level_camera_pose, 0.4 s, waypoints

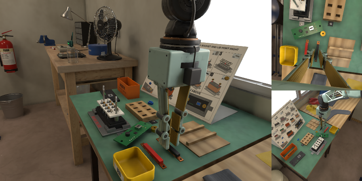R 99 286 420, -1 100 0, 88 1 48, 21. Camera 325, 1 34 94, 100 -2 0
R525572355499600500588501548021

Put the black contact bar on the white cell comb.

R525574355500600500588500548021
